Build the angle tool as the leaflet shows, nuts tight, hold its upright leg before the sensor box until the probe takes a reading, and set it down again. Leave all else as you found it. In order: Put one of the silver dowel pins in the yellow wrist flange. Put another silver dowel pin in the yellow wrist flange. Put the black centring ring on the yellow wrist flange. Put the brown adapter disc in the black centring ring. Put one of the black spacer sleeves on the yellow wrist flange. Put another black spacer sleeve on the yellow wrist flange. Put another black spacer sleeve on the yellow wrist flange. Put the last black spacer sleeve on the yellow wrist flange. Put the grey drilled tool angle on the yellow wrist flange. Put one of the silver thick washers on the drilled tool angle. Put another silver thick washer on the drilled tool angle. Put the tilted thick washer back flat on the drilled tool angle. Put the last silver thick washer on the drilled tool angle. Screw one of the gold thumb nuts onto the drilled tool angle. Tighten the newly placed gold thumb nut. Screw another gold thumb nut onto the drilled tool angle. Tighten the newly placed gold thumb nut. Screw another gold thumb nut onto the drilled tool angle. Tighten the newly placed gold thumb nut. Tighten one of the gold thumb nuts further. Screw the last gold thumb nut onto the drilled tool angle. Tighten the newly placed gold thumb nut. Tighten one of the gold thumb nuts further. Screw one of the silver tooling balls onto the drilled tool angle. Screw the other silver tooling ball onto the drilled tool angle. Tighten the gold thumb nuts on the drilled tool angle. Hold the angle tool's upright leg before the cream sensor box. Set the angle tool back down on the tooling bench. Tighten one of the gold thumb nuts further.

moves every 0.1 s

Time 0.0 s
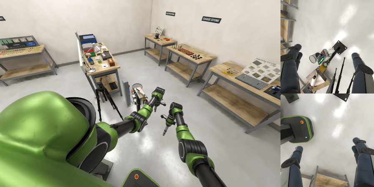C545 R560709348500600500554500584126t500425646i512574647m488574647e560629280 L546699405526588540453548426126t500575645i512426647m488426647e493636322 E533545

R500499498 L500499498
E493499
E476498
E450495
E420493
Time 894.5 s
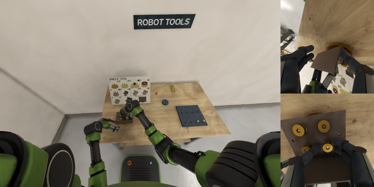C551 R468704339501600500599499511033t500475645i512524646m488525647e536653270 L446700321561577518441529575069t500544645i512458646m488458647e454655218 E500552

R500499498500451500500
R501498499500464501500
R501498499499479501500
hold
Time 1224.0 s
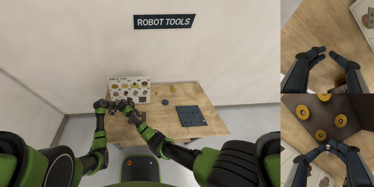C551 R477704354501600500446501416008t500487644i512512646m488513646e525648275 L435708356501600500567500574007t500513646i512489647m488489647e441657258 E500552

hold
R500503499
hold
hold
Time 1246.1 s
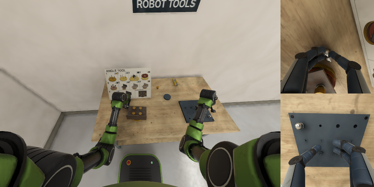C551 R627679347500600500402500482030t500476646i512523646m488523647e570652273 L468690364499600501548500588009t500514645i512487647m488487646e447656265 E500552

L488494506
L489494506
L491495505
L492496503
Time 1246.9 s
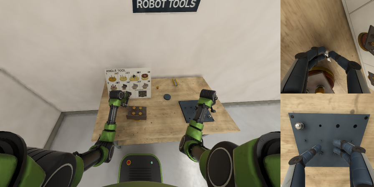C551 R627679347500600500402500482030t500476646i512523646m488523647e570652273 L464688366499600501548500588009t500514645i512487647m488487646e446655267 E500552

hold
hold
hold
R500499500 L500493499
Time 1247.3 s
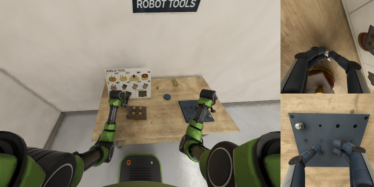C551 R627679347500600500402500482030t500476646i512523646m488523647e570652273 L464688366499600501548500588009t500514645i512488646m488487646e446655267 E500552

R502500501 L500486499m500502500
R504501502 L502474499500501500500
R506502503 L503464499500502500500t500496499
R508502503 L506455500500504500500m500502499
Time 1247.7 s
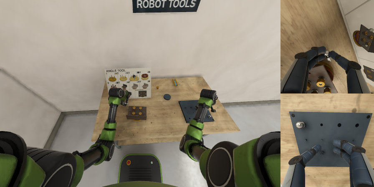C551 R628680348500600500402500482030t500476646i512523646m488523647e571652274 L464680366499600501549500587009t500514645i512488646m488488647e447655269 E500552

R509502503 L509453501500506500500
R509502502 L513463502501511502500
R508503501 L517477504503515503500
R506503501 L521491505504520504500
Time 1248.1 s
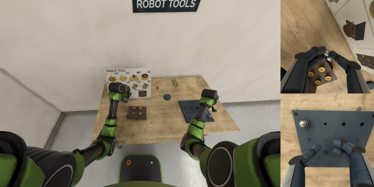C551 R631681349499600500402499483030t500476646i512523646m488523647e572651275 L469669367497600503559499581009t500514646i512488646m488488646e448653275 E500552

R504501501 L524501506505522505500
R502500500 L526505507506523505500
L527506508507523505500
L527506508507523504500
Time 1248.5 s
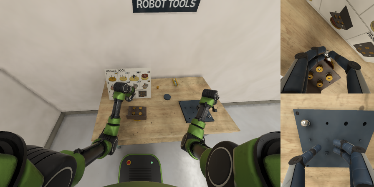C551 R632681350500600500402500482030t500476646i512523646m488523647e573651275 L477671370493599510577499564009t500514646i512488646m488488646e450652276 E500552

L528506507508524504500
L528506506508524503500
L530505505508524503500
L531504504509523503500
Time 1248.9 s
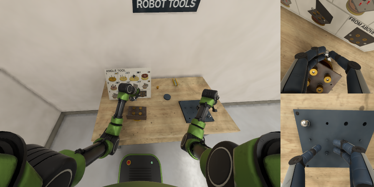C551 R632681349500600500402500482030t500476646i512523646m488523647e573651275 L486673373493598520591498542009t500514646i512488646m488488646e452652277 E500552

L533504504509523503500
L533505503510523502500
L534506503510523502500
L536505502510523501500
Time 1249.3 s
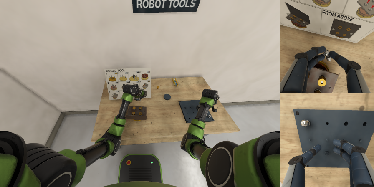C551 R632681349500600500402500482030t500476646i512523646m488523647e573651275 L497675375496595532598498517009t500514646i512488646m488488646e455652277 E500552

L539505502510523501500
L540504502510523501500
L540504501511523501500
L540503500512522500500
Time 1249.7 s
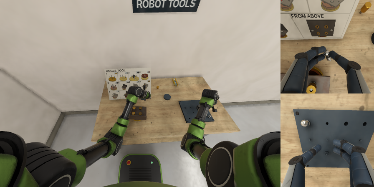C551 R632681349500600500402500482030t500476646i512523646m488523647e573651275 L510676376504591542600499492009t500514646i512488646m488488646e457651277 E500552

L541502497512522499500
L541501495512522499500
L542500493512522499500
L543499491512522498500
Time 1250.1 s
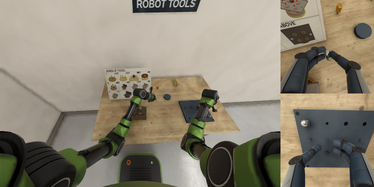C551 R632681349500600500402500482030t500476646i512523646m488523647e573651275 L524677375516584551595501469009t500514646i512488646m488488646e460651277 E500552

L545499488512522498500
L545499488513522497500
L545500487513522497500
L545499486513521496500
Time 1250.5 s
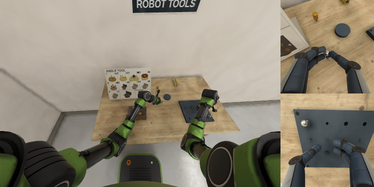C551 R632681349500600500402500482030t500476646i512523646m488523647e572651275 L539676372531576557585505447009t500514646i512488646m488488646e463650276 E500552

L546498484514521496500
L545497481514521495500
L545496478514521495500
L545496476514520495500i500503499
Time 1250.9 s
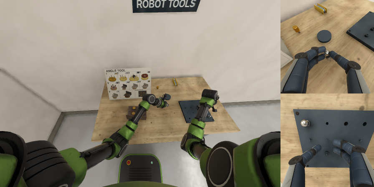C551 R632681349500600500402500482030t500476646i512523646m488523647e572651275 L552676367545567559573510433009t500514645i512488646m488488646e465650275 E500552

L545495474514520494500
L545495472515520494500
L543494470515520493500
L542493469515519493500
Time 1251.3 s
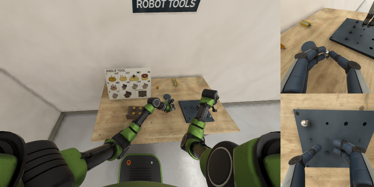C551 R632681349500600500402500482030t500476646i512523646m488523647e572651275 L567674359561555557558518420009t500514645i512488646m488488646e468650274 E500552

L541493468515519492500
L540494467515518492500
L540495465515518491500
L539495463515518491500
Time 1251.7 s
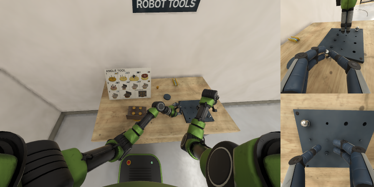C551 R632681350500600500402500482030t500476646i512523646m488523647e572651275 L582672347578538550541529414009t500514645i512488646m488488646e471649272 E500552

L540495462515517491500
L540501464513515492500
L539508469510512493500
L537517476507508495500
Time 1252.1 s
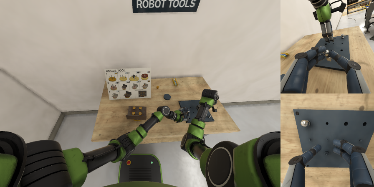C551 R632681350500600500402500482030t500476646i512523646m488523647e572651275 L595672337588524541530538413009t500514645i512488646m488488646e475648272 E500552

L534522483
L528521490
L521517494t500496498m500503498
hold
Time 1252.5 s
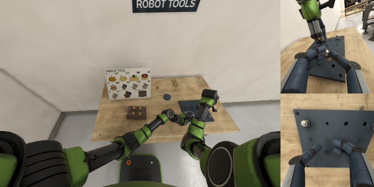C551 R632681350500600500402500482030t500476646i512523646m488523647e572651275 L604679334589522539529539413008t500513645i512488646m488488646e482644274 E500552

L505505497m500503499
Li500503500
Lt500497499
hold
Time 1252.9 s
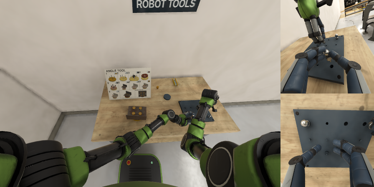C551 R632681350500600500402500482030t500476646i512523646m488523647e572651275 L605680333589522539529539413008t500513645i512488647m488488646e483643274 E500552

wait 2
L498499500
hold
L497501500
L496502499
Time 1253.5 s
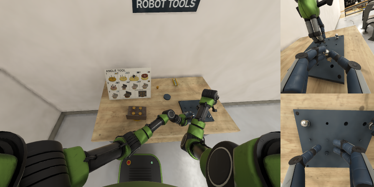C551 R632681350500600500402500482030t500476646i512523646m488523647e572651275 L605680333589522539529539413008t500513645i512488647m488488646e483643274 E500552

L495505499
L495506499
L496506499
L498505499
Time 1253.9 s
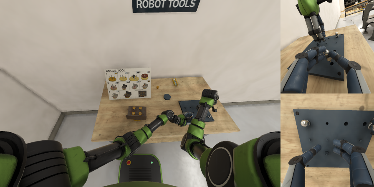C551 R632681350500600500402500482030t500476646i512523646m488523647e572651275 L604682333589522539529539413008t500513645i512488647m488488646e483644274 E500552

L499504499
hold
hold
hold
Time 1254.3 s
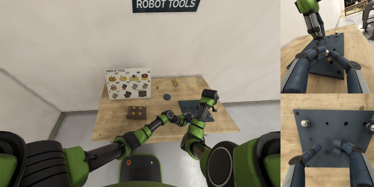C551 R632681350500600500402500482030t500476646i512523646m488523647e572651275 L604683333589522539529539413008t500513645i512488647m488488646e483644274 E500552

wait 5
L499500499i500504498
L498500499
L498502499
L498504499
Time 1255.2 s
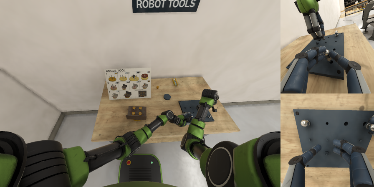C551 R632681350500600500402500482030t500476646i512523646m488523647e572651275 L604684333589522539529539413008t500514645i512488647m488488646e483644274 E500552

L498505498
L498504498
L499503498
hold
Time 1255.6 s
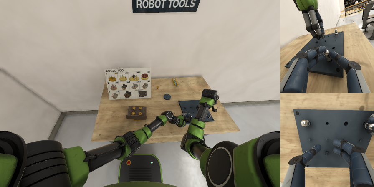C551 R632681350500600500402500482030t500476646i512523646m488523647e572651275 L604685333589522539529539413008t500514645i512488647m488488646e483644274 E500552

L499501499
hold
hold
hold
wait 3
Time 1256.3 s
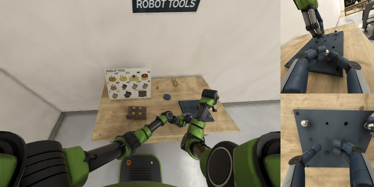C551 R632681350500600500402500482030t500476646i512523646m488523647e572651275 L604686333589522539529539413008t500514645i512488647m488488646e483643275 E500552

Lt500498500i500502500m500501500
Lt500499500i500501500m500501500
Lt500501500i500498500m500498500
Lt500503500i500497500m500497500
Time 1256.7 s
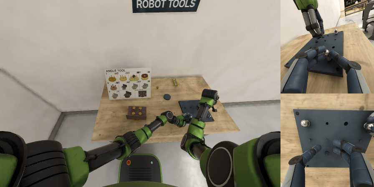C551 R632681350500600500402500482030t500476646i512523646m488523647e572651275 L604686333589522539529539413011t500515646i512487647m488487646e483643275 E500552

Lt500504500i500496500m500496500
Lt500508500i500491500m500492500
Lt500506500
hold
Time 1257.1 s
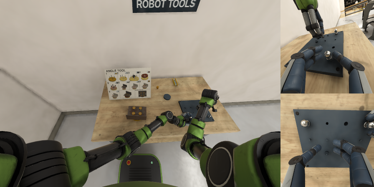C551 R632681350500600500402500482030t500476646i512523646m488523647e572651275 L604686333589522539529539413024t500521646i512480647m488480646e483643275 E500552

hold
Lt500501500
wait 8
Rt500503499i500499499m500498499 L494497497
Rt500505498i500497499m500496499 L487494494
Rt500502500i500499500m500499500 L476489490500500501500
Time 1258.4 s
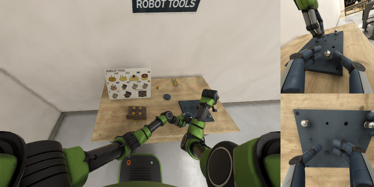C551 R632681350500600500402500482026t500478645i512522646m488521646e572651275 L602686333589522539529539413028t500523646i512478647m488478646e482645274 E500552

Rt500503500i500498500m500498500 L468481488499500501500
Rt500502500i500498500m500498500 L461471493497501503500
Rt500501500i500500501m500499500 L458462501495502506500
Rt500498501i500500501 L454457510493501509500
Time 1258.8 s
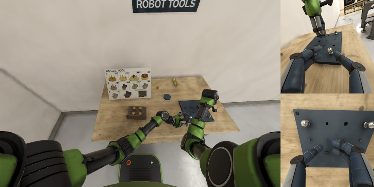C551 R632681350500600500402500482022t500481645i512520646m488520646e572651275 L592678331589526538527538411028t500523646i512478647m488478646e472650268 E500552

L451457516492500512500
Rm500501500 L446461519492498515500
L442464521493496516500
L440471523493492517500
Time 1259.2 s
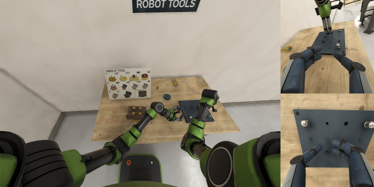C551 R632681350500600500402500482025t500479646i512520647m488520646e572651275 L576666336584541536523534409028t500523646i512478647m488478646e467652269 E500552

L441479525492488516500
R496498498 L446488527491484514500
R493496497 L452495528490481512500
R488494495 L457501528490480510500
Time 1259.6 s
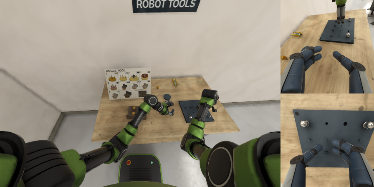C551 R631681349500600500402500482025t500479646i512520647m488520646e572651275 L558662344570557543531529410028t500523646i512478647m488478646e464652270 E500552

R484492492500499500500 L460504528490479509500
R479491489500498500500 L461505526490478507500
R475491486500497500500 L461505524490477506500
R472492484500497500500 L461504523490477505500
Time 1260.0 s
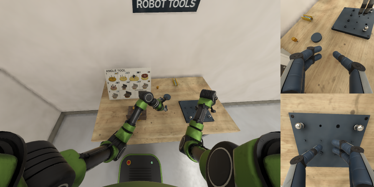C551 R626679347500600500402500481025t500479646i512520647m488520646e569653272 L545663353554568550549523416028t500523646i512478647m488478646e462652272 E500552

R470494482500497500500 L461503522490477505500
R470497481500497500500 L460503520489477505500
R469500480500497500500 L460504519489477504500
R470500481500497500500 L460505516489477504500
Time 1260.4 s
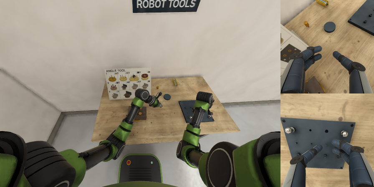C551 R617678341500600500403500478025t500479646i512520647m488520646e564655265 L533665360537577553568516428028t500523646i512478647m488478646e461652273 E500552

R470501481500497500500 L460505514490476503500
R474504484 L460504512490476503500
R478507486499498500500 L460503510490476502500
R485509490 L460501509490477502500
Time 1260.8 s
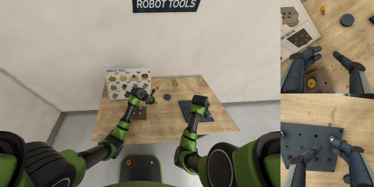C551 R608679336500600500403500475025t500479646i512520647m488520646e560657258 L520667365521584551584511447028t500523646i512478647m488478646e459652274 E500552

R490509493 L461501508491477501500
R495507495 L462500508491477501500
L464500507491476501500
L464500506491476500500
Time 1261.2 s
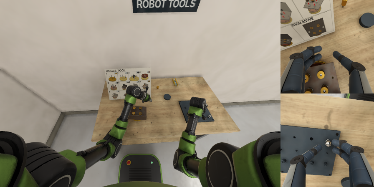C551 R606681334500600499403500474025t500479646i512520647m488520646e559658256 L508668367508589545595508468028t500523646i512478647m488478646e456652274 E500552

L465500505491476500500
R499499499 L464500504491476499500
L465500503491476499500
L466499502491476498500
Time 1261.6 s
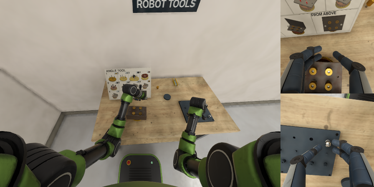C551 R606682334500600499403500474025t500479646i512520647m488520646e559658256 L496668369498593537600505493028t500523646i512478647m488478646e455652275 E500552

L468499501492476498500
L469498500492476498500
L470497499492476497500
L469497499492476497500
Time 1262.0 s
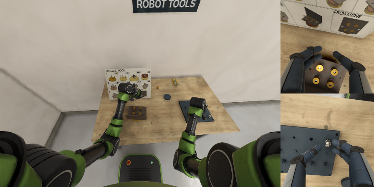C551 R606681334500600499403500474025t500479646i512520647m488520646e559658255 L486668369492596526598503519028t500523646i512478647m488478646e453652276 E500552

L469498499493476496500
L470497498493476496500
L472496497493476496500
L473495497493476496500
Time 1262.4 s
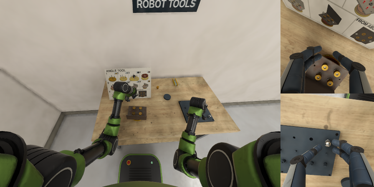C551 R606681334500600499403500474025t500479646i512520647m488520646e559658255 L477667368491598516590501544028t500523646i512478647m488478646e451652276 E500552

L474495497494476495500
L474495497494476495500
L475496498495476495500
L475497498495476494500
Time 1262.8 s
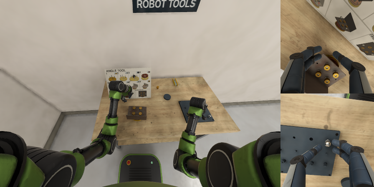C551 R606681334500600499403500474025t500479646i512520647m488520646e559658256 L469666367493600507575500566028t500523646i512478647m488478646e448652277 E500552

L476500497495476494500
L474508494496479494500
L473519491497483496500
L469533487498489497500
